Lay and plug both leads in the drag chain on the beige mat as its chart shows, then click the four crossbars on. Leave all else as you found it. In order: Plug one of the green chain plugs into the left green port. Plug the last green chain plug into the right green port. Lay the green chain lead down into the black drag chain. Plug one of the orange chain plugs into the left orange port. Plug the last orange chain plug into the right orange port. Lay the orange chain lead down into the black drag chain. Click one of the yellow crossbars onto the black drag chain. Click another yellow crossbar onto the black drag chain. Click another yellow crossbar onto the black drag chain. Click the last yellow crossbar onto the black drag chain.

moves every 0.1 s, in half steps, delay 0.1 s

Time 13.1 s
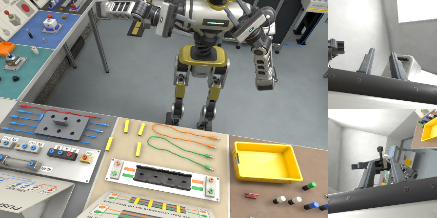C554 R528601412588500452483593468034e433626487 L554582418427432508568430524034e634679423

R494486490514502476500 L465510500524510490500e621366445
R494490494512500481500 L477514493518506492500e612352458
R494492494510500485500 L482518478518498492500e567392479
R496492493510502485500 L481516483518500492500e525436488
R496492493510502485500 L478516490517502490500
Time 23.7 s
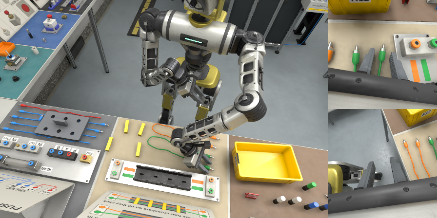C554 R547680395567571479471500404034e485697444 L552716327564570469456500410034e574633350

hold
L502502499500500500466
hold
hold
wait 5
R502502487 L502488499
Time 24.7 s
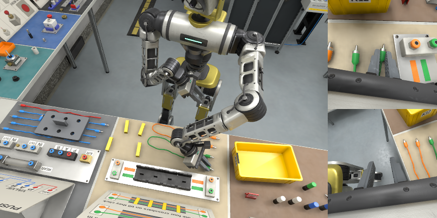C554 R547680395567571479471500404034e485697444 L552716327564570469456500410013e574633350

R502508464 L500464496
R502512441 L493440483501504502500
R503518422 L485424467501508502500
R503520410 L482418453500512500500
R503520406 L478420446499512498500
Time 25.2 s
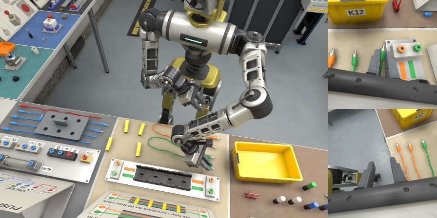C554 R547684380568571480471500404034e486694436 L550702321562571467452500412013e577623349

R503520403 L474420443499514498500e490456506
R503522403 L474420443500514500500e492458507
R504520405 L475420445500514500500e492464507
R504520407 L475422445500514500500e489466509
R503518417 L478430450498512501500e486470508
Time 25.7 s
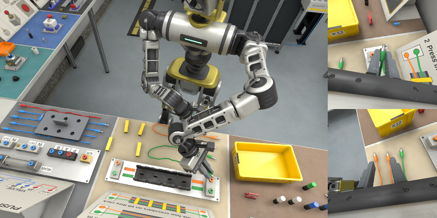C554 R548689354568571480471500404034e488686421 L543680306557571459442500419013e574612351

R502514436500500500500e500466461 L483442459498510501500
R502508460e492476475 L488460472500508500500
R499504482
L497496499
L500500500
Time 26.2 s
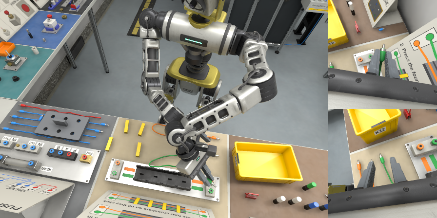C554 R549692342568571480472501404034e488681415 L540669298554571455436500423013e573609352

hold
hold
R503504501500498500500
R513520502499490498500e494494494
R524538502497480499500e492486486
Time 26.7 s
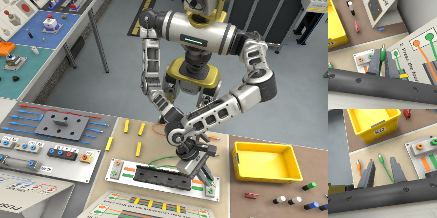C554 R549693342568571481473500404034e487680415 L540668298554571455436500423013e573609352

R531556501498474501500e506482483
R536564502500472500500e522482482
R531560501500480500500e517486485
R521552500e507492491
R512540500e503498498
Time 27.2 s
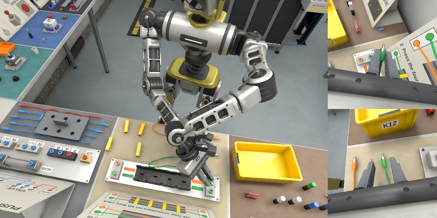C554 R557708342570571495493500400034e490676411 L540669298554571455436500423013e573609352

R512528500
R513524499
R511522498
R506514499500500500500
R503504501
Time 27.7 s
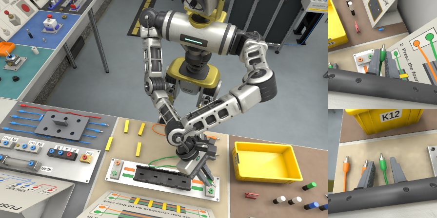C554 R560716342570571495493500400034e493676411 L540669298554571455436500423013e573609352

hold
hold
R503504501500500500466 L500500500
hold
hold
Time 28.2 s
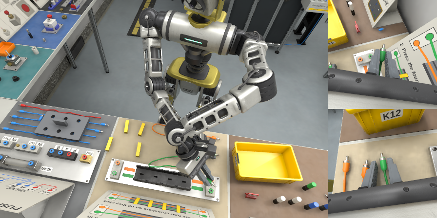C554 R560716342571571495494500400012e493676411 L540668298554571455436500423013e572609352

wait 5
R501490497
R499464498498500501500 L500500500498498501500
R492434498491498501500 L500492500493496504500
R479412500482498501500 L499484503485492511500
R469402502474496504500 L502478503481490518500
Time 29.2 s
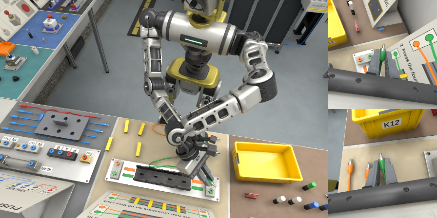C554 R559706342570571492494495400012e489676411 L540667298553571454438496422013e574608352

R467398503471496506500 L502474503478488522500
R464398502469496507500 L502472503477486525500
R463398503468494509500e457478486 L502474503477484525500
R458400504468494512500 L502474503478484527500
R452404505465494516500 L501474506478484529500
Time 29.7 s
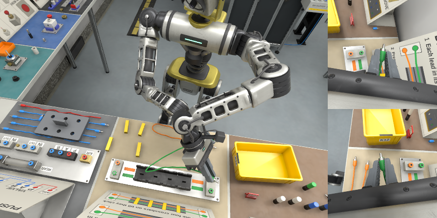C554 R549677343566571474500466406012e477673409 L540660299544571445453466419013e583603352

R439414506463494520500 L503476510476482535500
R423428508461492525500 L504480511477480539500
R408450510462492529500 L504486511477478544500e547490505
R397472514462492534500 L505492513478478545500
R391486515464492537500 L506494515481478546500
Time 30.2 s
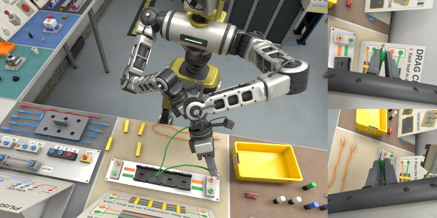C554 R529658345552571452517436425012e459667411 L541655302529571436486437424013e595600353

R391492515468492540500 L506496518483476550500
R391494515471492542500 L507496517485476550500
R389494516475492545500e422474548 L507496517490478550500
R388494519479494547500 L507496517493478551500
R388494519483494550500 L506498518495478551500
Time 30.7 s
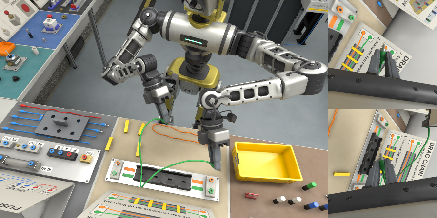C554 R498655350527570435550431447012e438662424 L543654307510571430534432435013e610604355

R388494519488492551500 L506498518498478552500
R388492519493492551500 L506496518501478553500
R388492522497494550500 L507496519504476551500e549518516
R388494522501494553500 L507496519507476552500e545518518
R389494521504494551500 L506496518509478551500e546520519
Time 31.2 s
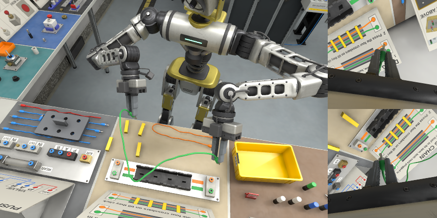C554 R467654356497571430581460457012e424652439 L545653312490571431575460447013e623610358

R392494522508494549500 L506498518512480548500e544522520
R405494521511494542500 L505496516513482541500e536518518
R424494517510496533500 L505498513512484532500e528512516
R452498509508498521500 L503500510508490521500
R481498504503498510500
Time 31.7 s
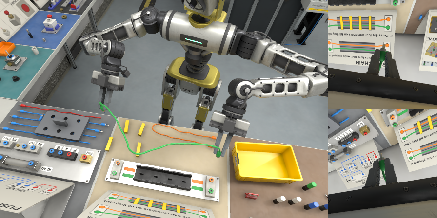C554 R442652362473571435592497460012e418645450 L546652316473571435592498460013e632614363

hold
R500500500 L499500498500500500500
hold
R500506493497500495500 L507506500500498507500
R500518479489496485500 L519518501501494518500
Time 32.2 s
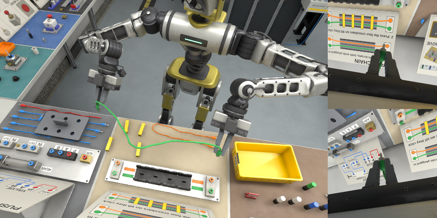C554 R441652362473571435592499461012e418645450 L546652316472571435592500461013e634615363

R499530463481492476500 L531530498504490530500
R499540452477488465500 L542540496505486541500
R499546447479486457500 L547546498509486548500
R501548446482484453500 L548548499512488548500
R500546449487482450500 L548546499516488546500
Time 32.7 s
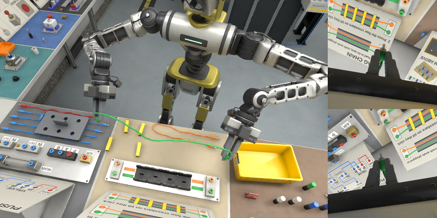C554 R440662350500563422590466472012e419653457 L556662316456562435590535472013e650625378

R500542453491482449500 L547544500518490547500
R494534462494486455500 L543536498516492544500
R489524474497490463500 L538526498514496536500
R481514488497494472500e508512493 L531516498509498527500
R471506498495498480500e504508502 L525508495503500521500
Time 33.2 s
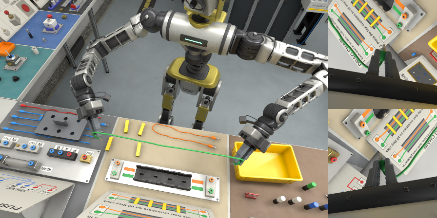C554 R439672340534551421571431486012e422660454 L568672315438551440571569486013e658628392

R464504498496502498500e499500503 L509508488498502504500
R457508490497506523500 L486512480488506479500
R449510484499508542500 L470518476481510460500
R443512482502508550500 L463520473477512453500
R442512483505506553500 L460520472479512452500
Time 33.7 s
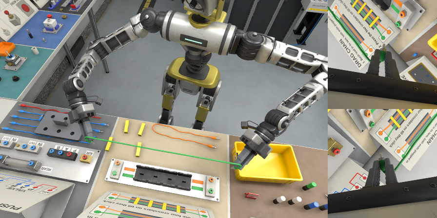C554 R429674337525553419580442487012e422658452 L565675312441553440578558475013e653628384

R444510484510504552500 L459520473482514450500e451492429
R444510484513504550500 L457520474484518449500e444486428
R445512486517502548500e503488482 L457520474487520450500e437484433
R451516487517500541500e503486466 L461526477490518455500e438488441
R459522489515500530500 L469536479492516467500e445496454
